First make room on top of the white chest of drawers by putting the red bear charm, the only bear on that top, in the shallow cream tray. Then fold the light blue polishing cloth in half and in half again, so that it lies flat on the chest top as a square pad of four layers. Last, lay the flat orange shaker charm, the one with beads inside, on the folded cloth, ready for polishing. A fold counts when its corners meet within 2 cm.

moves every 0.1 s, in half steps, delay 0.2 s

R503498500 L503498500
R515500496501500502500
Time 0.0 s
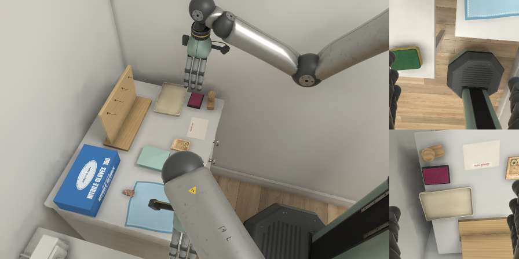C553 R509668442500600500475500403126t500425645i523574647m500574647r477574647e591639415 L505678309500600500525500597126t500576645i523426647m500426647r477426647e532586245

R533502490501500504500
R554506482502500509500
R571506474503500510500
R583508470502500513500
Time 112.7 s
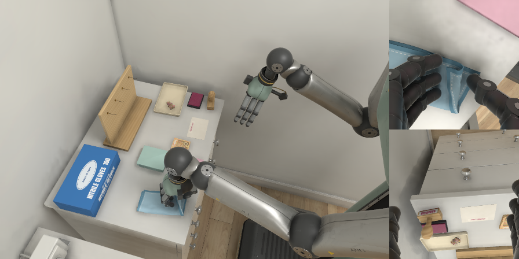C553 R554693425475597506475500403126t500425645i523574647m500574647r477574647e647673394 L495720347499600499599502516029t500524645i523478647m500477646r477478647e575665302

Lt500491497i500505499m500504499r500505499
Lt500491497
Lt500493498r500504499
Lt500503502i500500501m500499501r500500501
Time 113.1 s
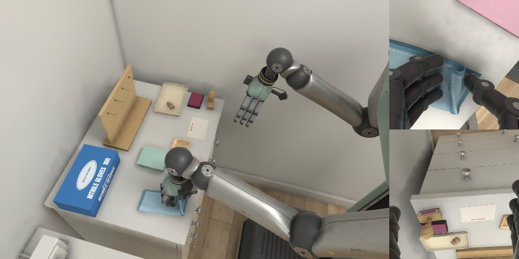C553 R554693425475597506475500403126t500425645i523574647m500574647r477574647e647673394 L496720347499600499599502516022t500519644i523480646m500480646r477481646e575665302

Lt500506503i500498501r500498501
Lt500502501i500500501m500499500r500500501
Lt500495499i500503499m500503500r500503499
Lt500492497i500505498m500504499r500505498
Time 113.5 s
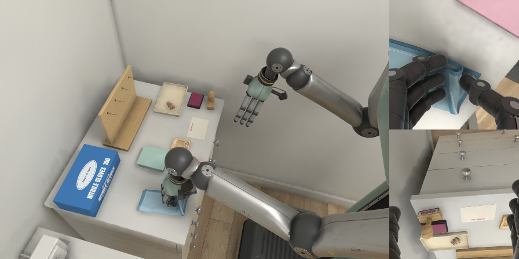C553 R554693425475597506475500403126t500425645i523574647m500574647r477574647e647673394 L496720347499600499599502516018t500517644i523483646m500481646r477483646e575665302

Lt500501501i500501500m500499501r500501500
L504498499t500501502i500502501m500501501r500502501
Lm500503501
Lt500498501i500504500r500504500
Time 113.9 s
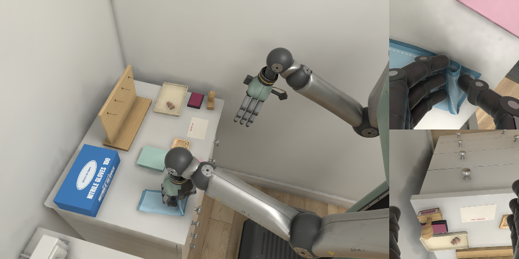C553 R554693425475597506475500403126t500425645i523574647m500574647r477574647e647673394 L496720347499600499599502516012t500513643i523486645m500483646r477486645e575665302

Lt500496500i500504500m500505500r500504500
Lt500498500i500501500m500502500r500501500
Lt500496499i500502500m500502500r500502500
Lt500493498i500504499m500504499r500504499
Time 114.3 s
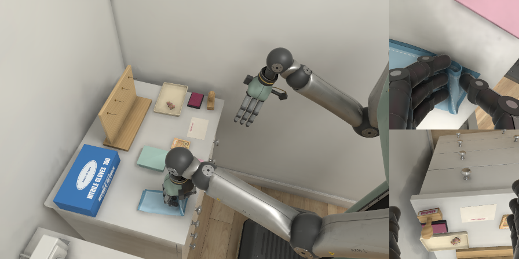C553 R554693425475597506475500403126t500425645i523574647m500574647r477574647e647673394 L496720347499600499599502516010t500514645i523488646m500486647r477488646e575665302

Lt500491496i500505498m500505498r500505498
Lm500505498r500505498
Lt500495498i500503499r500503499
Lt500497499i500501500m500503499r500501500
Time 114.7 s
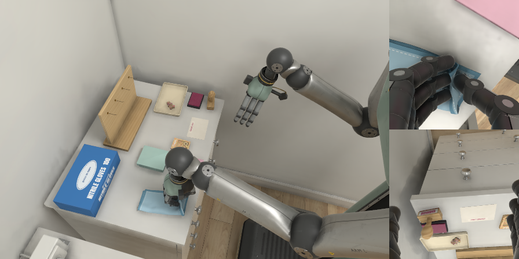C553 R554693425475597506475500403126t500425645i523574647m500574647r477574647e647673394 L496720347499600499599502516001t500508643i523491646m500490646r477491646e575665302

hold
Lt500498500
Lt500499500i500499501m500502500r500499501
Lt500500501
hold
hold
Li500501500m500503499r500501500
hold
hold
Lt500498499
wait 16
Lt500499500
hold
hold
hold
hold
hold
hold
hold
hold
hold
hold
L502490499
L502484499
L500482497
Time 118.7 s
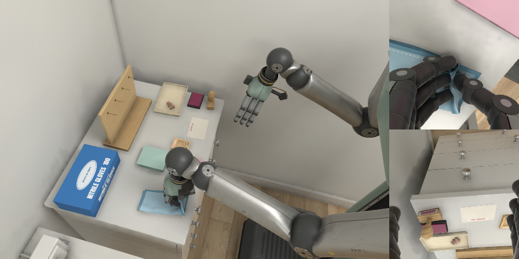C553 R554693425475597506475500403126t500425645i523574647m500574647r477574647e647673394 L496720347499600499599502516000t500508644i523493646m500490647r477493646e575665302

L499480496
L498478494
L497478490
L496478485
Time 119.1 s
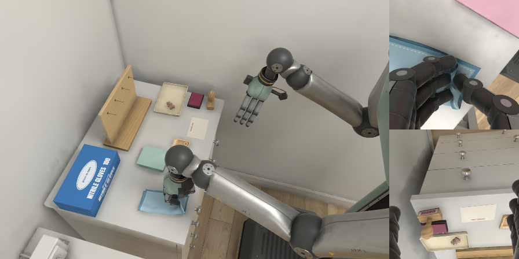C553 R554693425475597506475500403126t500425645i523574647m500574647r477574647e647673394 L496717347498600499599502516000t500508644i523493646m500490647r477493646e575665302

L495478484
L495478484
L496478485
L498486491
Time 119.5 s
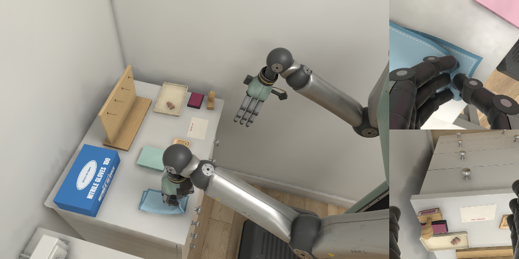C553 R554693425475597506475500403126t500425645i523574647m500574647r477574647e647673394 L495712344498600500599502516001t500508644i523493646m500490647r477493646e574665301

hold
hold
hold
hold
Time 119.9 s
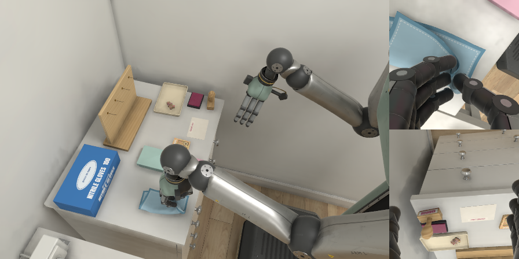C553 R554693425475597506475500403126t500425645i523574647m500574647r477574647e647673394 L494709342499600499599502516001t500508644i523493646m500490647r477493646e574665300

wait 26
L502496489500488500500
L500492477502474499500
L498490471502468499500
L498490471500464497500
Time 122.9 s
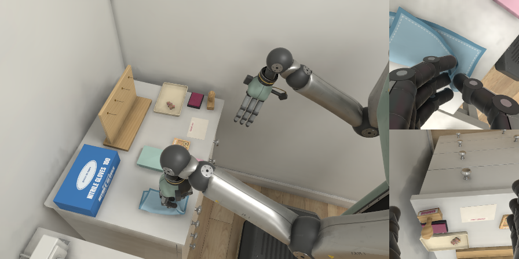C553 R554694426475597506475500403126t500425645i523574647m500574647r477574647e647673394 L494709341499600499598501522000t500508644i523493646m500490647r477493646e574665300

L500494470499464498500
L502496469500464500500
L503500468500464500500
L500500467500466500500
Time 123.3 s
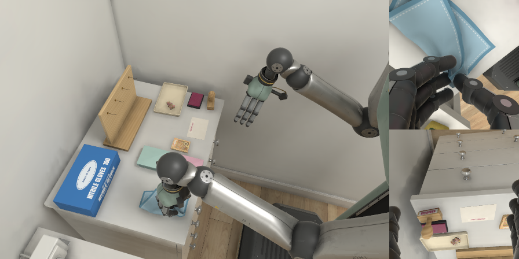C553 R554693425475597506475500403126t500425645i523574647m500574647r477574647e647673394 L493707334500600500588500547000t500508644i523493646m500490647r477493646e574665297

L500500470500470500500
L500502477500474500500
L502502489500486500500
hold
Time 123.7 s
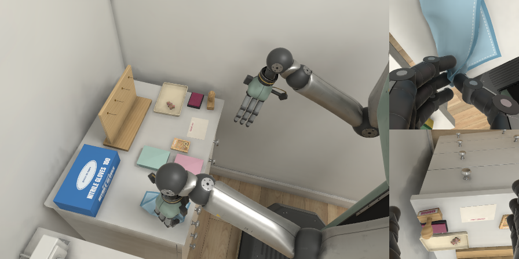C553 R554693425475597506475500403126t500425645i523574647m500574647r477574647e647673394 L493708328500600500574500568001t500508644i523493646m500490647r477493646e574666294

hold
L502498499
hold
hold
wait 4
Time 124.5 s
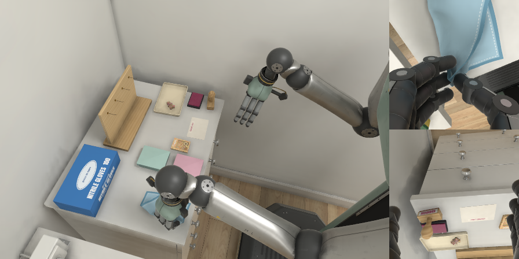C553 R554693425475597506475500403126t500425645i523574647m500574647r477574647e647673394 L493708327500600500571500570001t500508644i523493646m500490647r477493646e575666293

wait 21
L498488501500488500500
L494478505500474500500
L492474506498468501500
L492470506498464501500
L489470506500464500500
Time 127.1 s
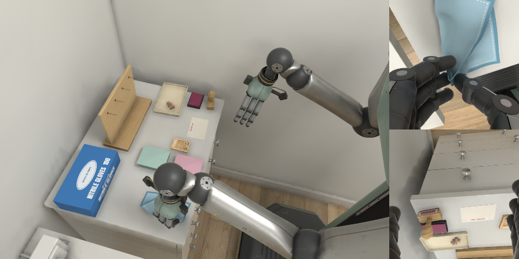C553 R554693425475597506475500403126t500425645i523574647m500574647r477574647e647673394 L492705328500600500562500579001t500508644i523493646m500490647r477493646e573665293

L488470507500464500500
L490472507500464500500
L490472507500464500500
L490474507500464500500
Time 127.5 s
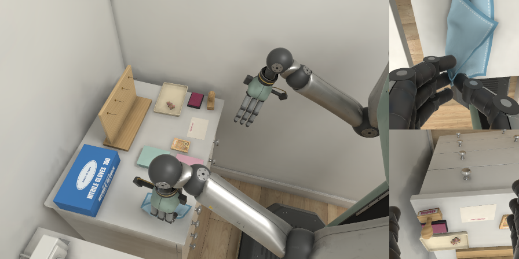C553 R554693425475597506475500403126t500425645i523574647m500574647r477574647e647673394 L489699329500600499538501593000t500508644i523493646m500490646r477493646e568663292

L489476508501464502500
L489478508500464500500
L489478508500464500500
L488478507500464500500
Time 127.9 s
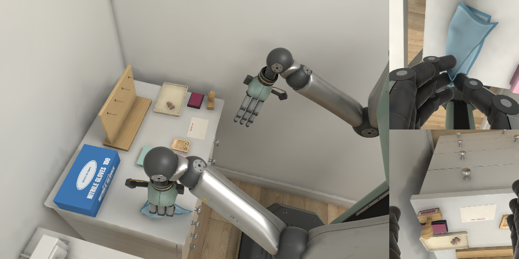C553 R554693425475597506475500403126t500425645i523574647m500574647r477574647e647673394 L487694331500600500511500599000t500508644i523493646m500490646r477493646e563660292

L488478507500464500500
L488478507500464500500e484488512
L488478507501464502500e492492519
L489476508501464502500e494492519
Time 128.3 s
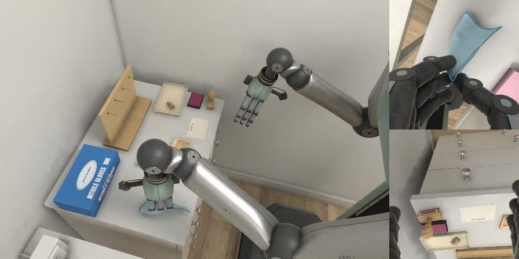C553 R554693425475597506475500403126t500425645i523574647m500574647r477574647e647673394 L483689333500600499483501599000t500508644i523493646m500490646r477493646e558657293

L489476508500466500500e494492522
L489482506500470500500e494492519
L494486505500476500500e495494514
L497492502
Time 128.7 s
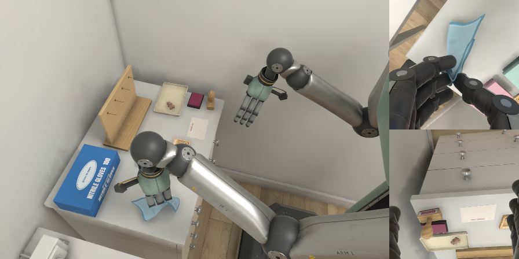C553 R554694425475597506475500403126t500425645i523574647m500574647r477574647e647673394 L480685335500600500458500591000t500508644i523493646m500490646r477493646e556655297

hold
hold
hold
hold
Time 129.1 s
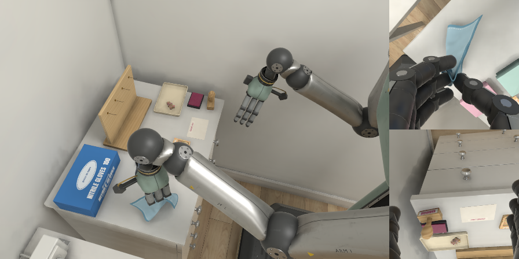C553 R554693425475597506475500403126t500425645i523574647m500574647r477574647e647673394 L480684335500600500451500587000t500508644i523493646m500490646r477493646e556654299

hold
L502498499500498500500
hold
hold
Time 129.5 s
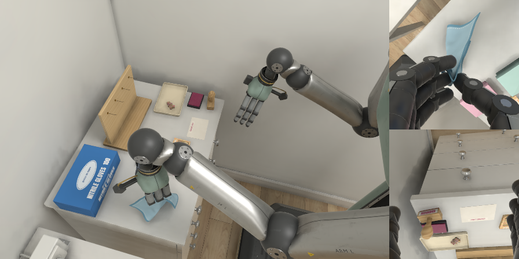C553 R554693425475597506475500403126t500425645i523574647m500574647r477574647e647673394 L480684335500600500451500587000t500508644i523493646m500490646r477493646e556654299

hold
hold
hold
hold
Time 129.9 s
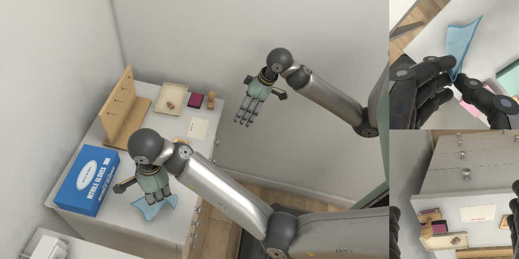C553 R554693425475597506475500403126t500425645i523574647m500574647r477574647e647673394 L480684335500600500450500587000t500508644i523493646m500490646r477493646e556654299

hold
hold
hold
hold
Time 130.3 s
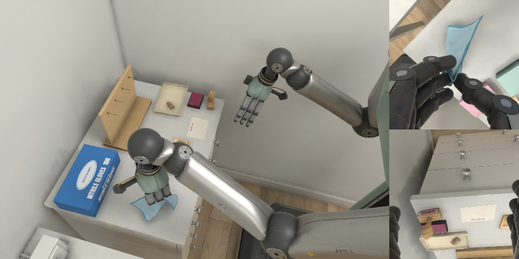C553 R554693425475597506475500403126t500425645i523574647m500574647r477574647e647673394 L479684335500600500450500587000t500508644i523493646m500490646r477493646e556654299

hold
hold
hold
hold
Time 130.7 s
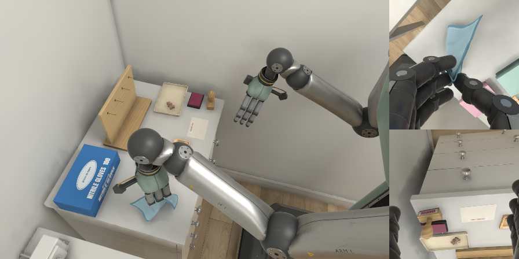C553 R554693425475597506475500403126t500425645i523574647m500574647r477574647e647673394 L480684335500600500450500587000t500508644i523493646m500490646r477493646e556654299

hold
hold
hold
hold
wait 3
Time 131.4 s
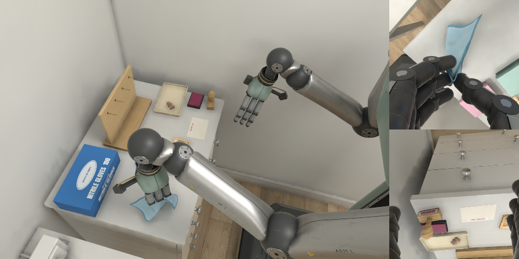C553 R554693425475597506475500403126t500425645i523574647m500574647r477574647e647673394 L480684335500600500450500587000t500508644i523493646m500490646r477493646e556654299

L500486503501512504500
L498476507500524507500
L497470510502532509500
L496466511502534509500
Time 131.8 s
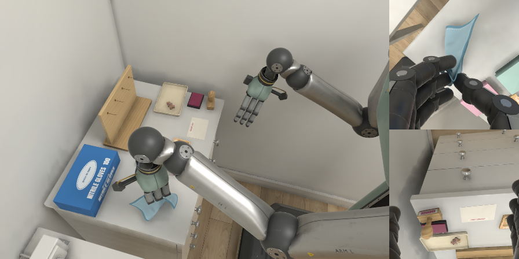C553 R554693425475597506475500403126t500425645i523574647m500574647r477574647e647673394 L479683336499600500453500588000t500508644i523493646m500490646r477493646e556654299

L494466512503534510500
L493466510503536510500
L491470512502536509500
L491472514502536509500
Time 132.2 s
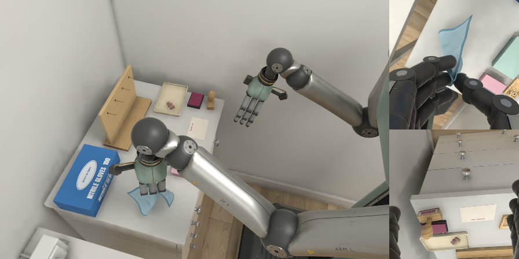C553 R554693425475597506475500403126t500425645i523574647m500574647r477574647e647673394 L478676338492600502477496597000t500508644i523493646m500490646r477493646e556654300

L494480512500536507500
L498490507496536505500
L498494504494536502500
L498496504494536502500
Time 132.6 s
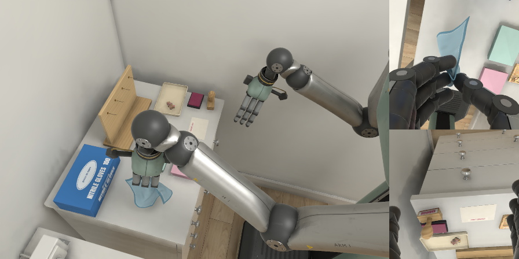C553 R554693425475597506475500403126t500425645i523574647m500574647r477574647e647673394 L475671341487599506505495600000t500508644i523493646m500490646r477493646e556653303

L498496507497536502500
L499496508497536502500
L498496507495536504500
L496498505494534502500
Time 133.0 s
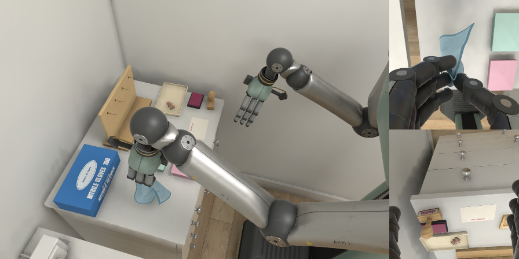C553 R554693425475597506475500403126t500425645i523574647m500574647r477574647e647673394 L474670343487599506536499593000t500508644i523493646m500490646r477493646e556653305

L496498508496536501500
L496498508497536502500
L498498507495536504500
L498498507495536504500
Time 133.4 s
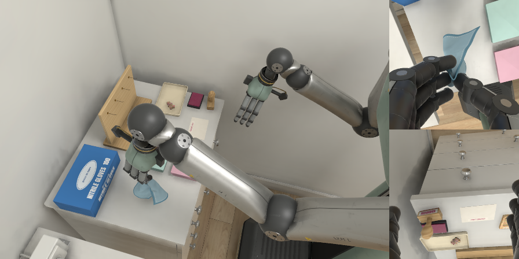C553 R554693425475597506475500403126t500425645i523574647m500574647r477574647e647673394 L473670345487599506560503580000t500508644i523493646m500490646r477493646e555651308

L498496507497536502500
L498496507496536501500
L498496507494536502500
L498498507495536504500
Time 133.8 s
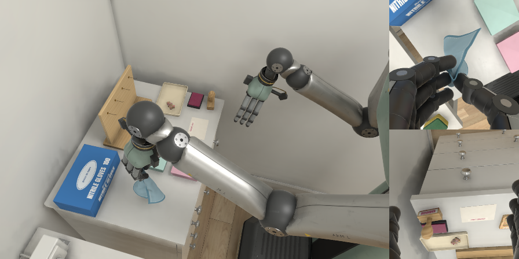C553 R554693425475597506475500403126t500425645i523574647m500574647r477574647e647673394 L472669346487599506580507560000t500508644i523493646m500490646r477493646e555650310

L498498507495536504500
L498496507496536501500
L495496506496536501500
L495498506495536504500
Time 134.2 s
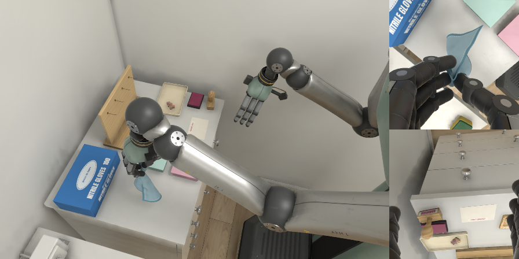C553 R554693425475597506475500403126t500425645i523574647m500574647r477574647e647673394 L471669348487599505593511535000t500508644i523493646m500490646r477493646e554649312

L495498506495536504500
L496498508497536502500
L496498508497534502500
L498498507494536502500
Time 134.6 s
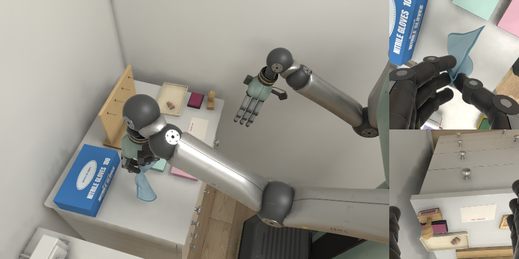C553 R554693425475597506475500403126t500425645i523574647m500574647r477574647e647673394 L470669350487599506599513508000t500508644i523493646m500490646r477493646e553647314

L498498507494536502500
L496496508497536502500
L496498508497536502500
L496498508494536502500
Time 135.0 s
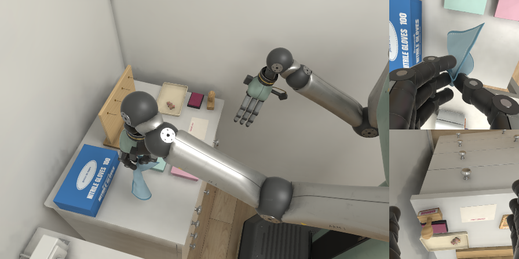C553 R554693425475597506475500403126t500425645i523574647m500574647r477574647e647673394 L468669352487599506597514480000t500508644i523493646m500490646r477493646e552645315

L496498508494536502500
L496498508497536502500
L498498507497536502500
L498498507497536502500
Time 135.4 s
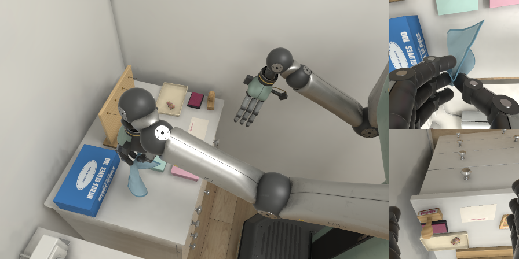C553 R554693426475597506475500403126t500425645i523574647m500574647r477574647e647673394 L467669354487599505587514453000t500508644i523493646m500490646r477493646e550643317

L496498508495536504500
L496498508494536502500e482476506
L495498506496534501500
L496498508497534502500
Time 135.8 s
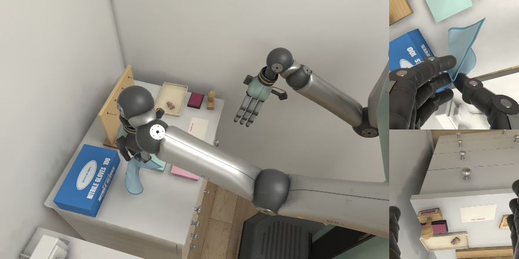C553 R554693425475597506475500403126t500425645i523574647m500574647r477574647e647673394 L466669356486599506571514430000t500508644i523493646m500490646r477493646e549641318

L498498504497530502500
L500498503498522501500
L501496502498510501500
L502498499
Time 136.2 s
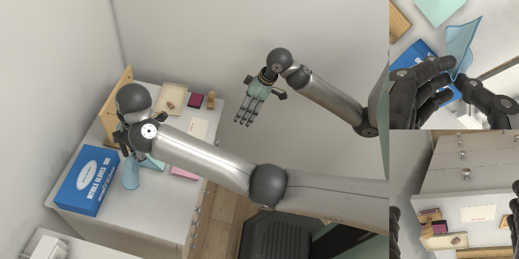C553 R554694426475597506475500403126t500425645i523574647m500574647r477574647e647673394 L465669358487599506554512416000t500508644i523493646m500490646r477493646e547637319

L502498499500500500500
hold
hold
hold
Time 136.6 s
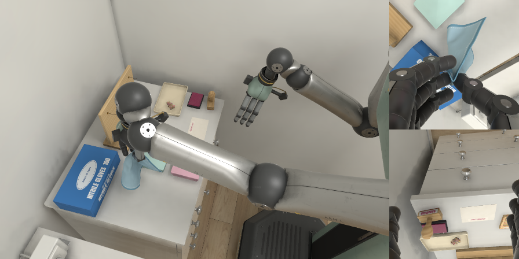C553 R554693426475597506475500403126t500425645i523574647m500574647r477574647e647673394 L464669358487599506549512414000t500508644i523493646m500490646r477493646e546636319

hold
hold
hold
hold
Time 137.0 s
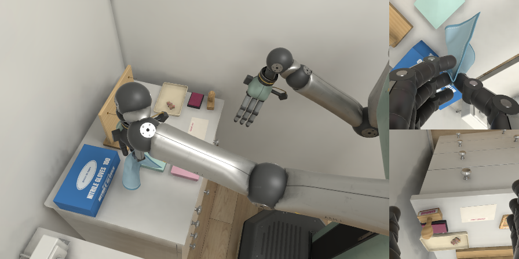C553 R554693426475597506475500403126t500425645i523574647m500574647r477574647e647673394 L464669358487599506549512414000t500508644i523493646m500490646r477493646e546636319

hold
hold
hold
hold
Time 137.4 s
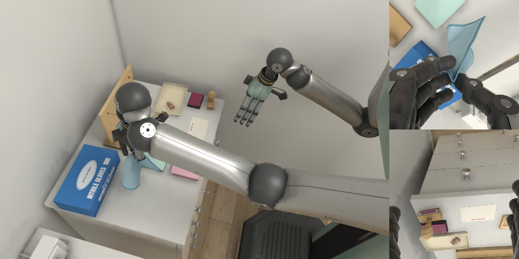C553 R554693426475597506475500403126t500425645i523574647m500574647r477574647e647673394 L464669358487599506549512414000t500508644i523493646m500490646r477493646e546636319

hold
hold
hold
hold
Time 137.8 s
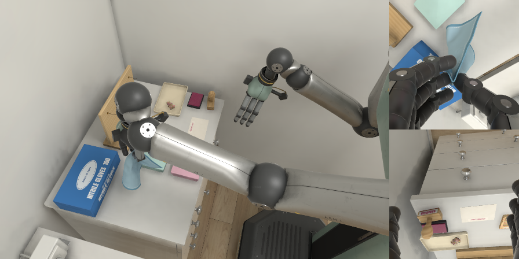C553 R554693426475597506475500403126t500425645i523574647m500574647r477574647e647673394 L464669358487599506549512414000t500508644i523493646m500490646r477493646e546636319

hold
hold
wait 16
L506510491
L509522486
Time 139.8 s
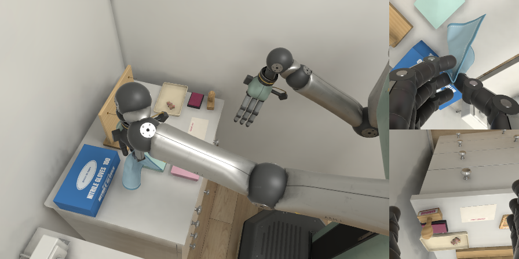C553 R554693426475597506475500403126t500425645i523574647m500574647r477574647e647673394 L464669358487599506549512414000t500508644i523493646m500490646r477493646e546636319

L511528484
L512528483
L514528479499500498500
L515528476
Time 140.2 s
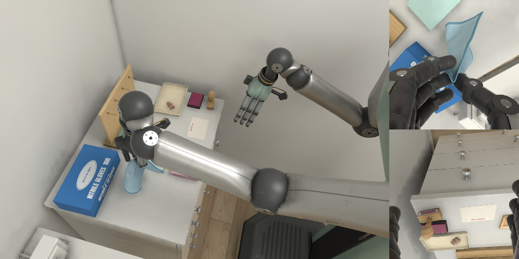C553 R554693426475597506475500403126t500425645i523574647m500574647r477574647e647673394 L466674356487599506550512414000t500508644i523493646m500490646r477493646e548639318

L515528474499500498500
L517530472499500496500
L517528472499502496500
L517528470498502497500
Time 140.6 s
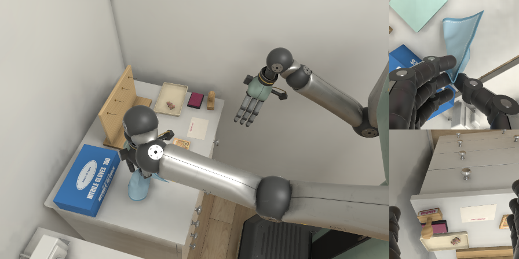C553 R554693426475597506475500403126t500425645i523574647m500574647r477574647e647673394 L469681351488599505550510414000t500508644i523493646m500490646r477493646e551644315

L516526471498500497500
L517526472499500496500
L517526472499500496500
L517528472
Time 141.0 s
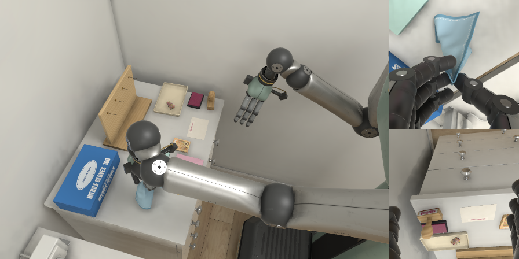C553 R554693425475597506475500403126t500425645i523574647m500574647r477574647e647673394 L472687345491600504549508413000t500508644i523493646m500490646r477493646e554648313

L516526475499500498500
L518528474498500497500
L517528472498500497500
L518526471499500496500
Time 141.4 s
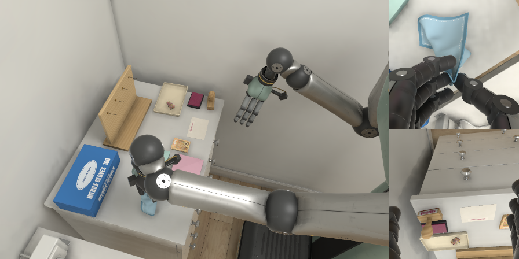C553 R554693425475597506475500403126t500425645i523574647m500574647r477574647e647673394 L476694339494600503550506413000t500508644i523493646m500490646r477493646e558652311

L518526471
L518528471499500498500
L517526472499500498500
L515526474499500498500
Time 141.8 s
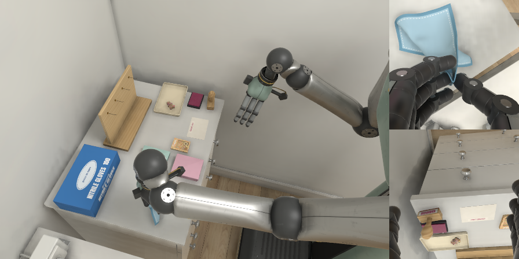C553 R554693425475597506475500403126t500425645i523574647m500574647r477574647e647673394 L479700333496600502550504413000t500508644i523493646m500490646r477493646e561655309

L515524474499500498500
L517524472
L518524471499500498500
L520526470
